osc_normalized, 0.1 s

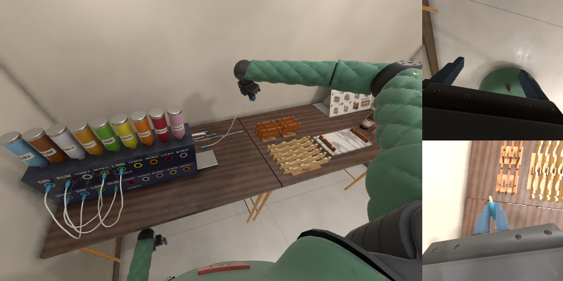R 841 -470 1116, 17 -47 -87, -94 -33 0, 12. L 440 243 429, 0 0 -100, 0 -100 0, 110. Base. Camera 138 -27 1608, 66 -19 -72, -28 -96 0

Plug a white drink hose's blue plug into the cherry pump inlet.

[-0.003, -0.012, 0.086, 0.001, -0.003, 0.041, 1.00, 0.000, 0.000, 0.000, 0.000, 0.000, 0.000, -1.00, 0.000, 0.000, 0.000]
